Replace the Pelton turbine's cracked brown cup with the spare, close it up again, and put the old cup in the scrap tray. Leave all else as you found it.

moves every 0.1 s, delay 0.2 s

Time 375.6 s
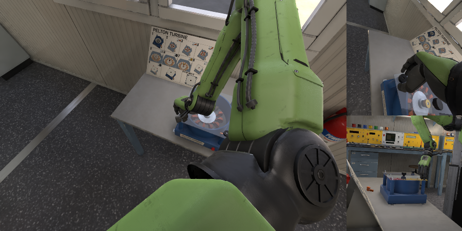C557 R509642341504600497459505591031t515524624i524571625m507569625r490540566e547528342 E463557

Rt500504500i500496500m500495500
Rt500504500i500496500m500495500
Rt499501500i500496500m500495500
Rt500499500i500496500m500499500
Ri500496500
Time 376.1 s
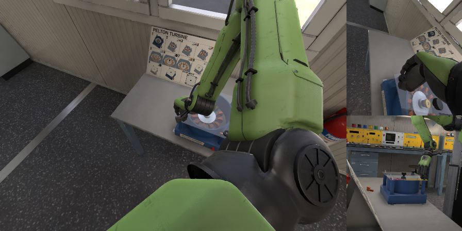C557 R509642341504600497459505591022t515527625i524565625m507563626r490540566e547528343 E463557

R500500500499498499500t500502500i499500500m500498499
R500500499498493499500t500511498i499497499m499494498r500500499
R500500500497489499500t501517496i499494498m499491497r500500497
R500499500496487499500i499492498
R501499500496486501500t501516495i499491497m500491496r500500497
R501499500497485502500t500516495r500500497
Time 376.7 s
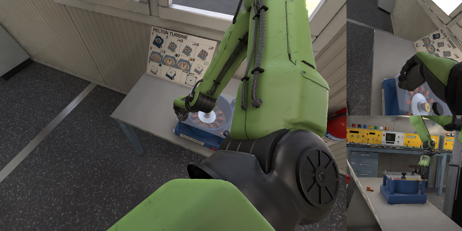C557 R509642340506600493447509584019t516529624i524563625m506561625r490541563e554528340 E463557

R501498500498485503500t500518494i499490497m500490496
R501498499500485505500t499520494i498489497r500500497
R500498499501484505500t499520493i498488496m500489495
R500499499503484505500r500501497
R500499498504483503500t498520493
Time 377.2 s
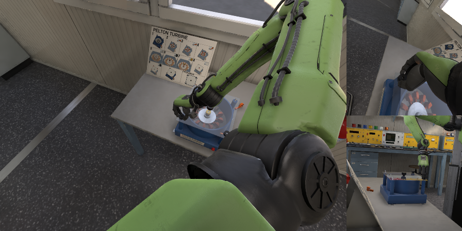C557 R509641340502600493425506566018t517530624i524563626m506561625r490541559e574534333 E463557

R499500498505483501500r500501498
R499500498504483500500
R499501498503483500500
R500501499502482500500t499519494m499488495r500501499
R500501499500482500500
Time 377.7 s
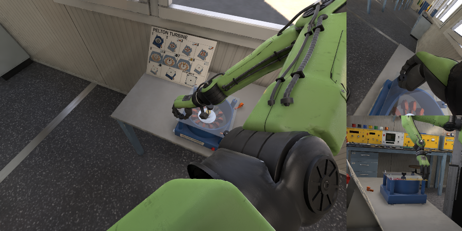C557 R509642340500600499410501543017t516530624i524563625m507562626r490542556e581537329 E463557

R500501500499482500500
R500500500499482500500
R501500500499483500500
R501499499501483499500
R501499499502482498500
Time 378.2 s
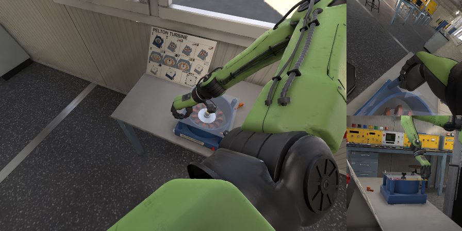C557 R509642340500600499400500508017t515530624i524563625m506561626r490543556e576534332 E463557

R501499499503482498500
R500498499503483498500
R500498499503483497500
R500498499502483497500
R499498499502483497500
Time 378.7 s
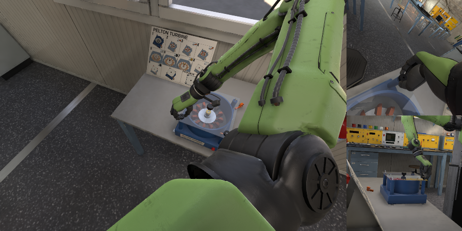C557 R510641339503600504402504479017t515530624i524563625m506562626r490543556e570531335 E463557

R499498499502484498500
R500498500501484498500
R500500500501484498500
R499501501500485498500t502519494m500486494
R500500501500486498500
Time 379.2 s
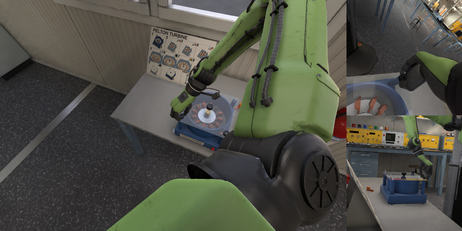C557 R510641339505599509415509449017t514530624i524563625m506562626r490543556e557526339 E463557

R500500500500486498500
R500500500500486499500
R500500501499487499500
R500500500499491499500
hold
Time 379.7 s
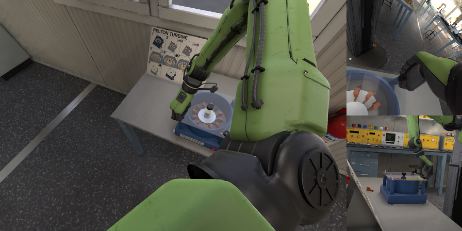C557 R510641340505599510429510430017t515530624i524563625m507562626r490543556e549524341 E463557

R500500500500499500500
hold
hold
R500498500t503520493m498487494
R500492500e500492500
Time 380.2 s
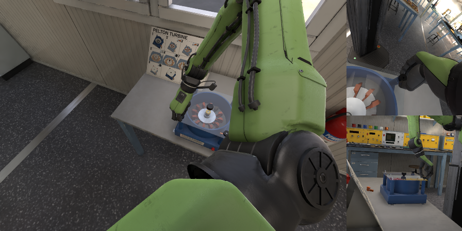C557 R510641339505599509434510426018t515530624i524562625m507562626r490543556e546524342 E463557

R500484500e500485500
R500481500e500481500
R501484500e500484500
R501492500t499520493m500489495
R500498500
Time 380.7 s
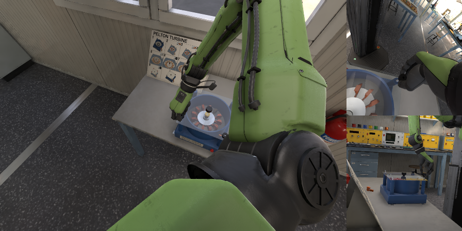C557 R510641340505599509434510426017t517530624i524562625m505560625r490543556e546524342 E463557

hold
hold
hold
hold
B498500492
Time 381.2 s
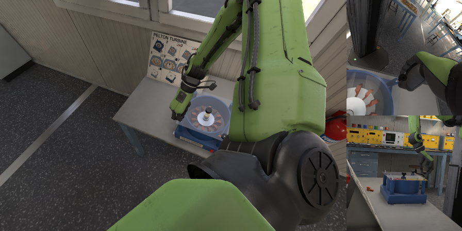C557 R510641340505599509434510426017t516530624i524562625m505560625r490543556e546524342 E463557

B494500477
B489500459
B485501445
R503499498 B482501435
B480501431
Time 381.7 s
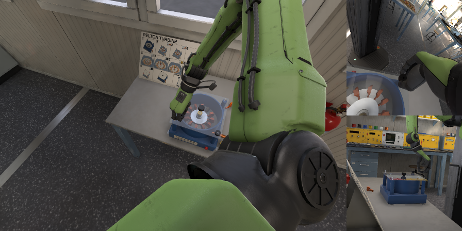C557 R510641339505599509434510426017t516530624i524562625m505560625r490543556e546524341 E463557

Rt499520493 B481501433
B483501439
B487501451
B491500466
B495500484
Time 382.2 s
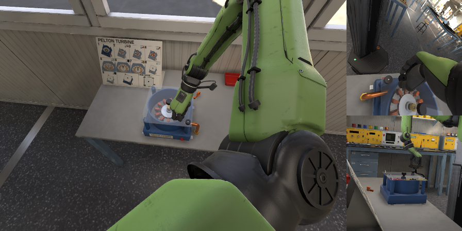C557 R510641340505599509433510426017t515529624i524562625m505560625r490543556e545524342 E463557

R497500501
hold
hold
hold
hold
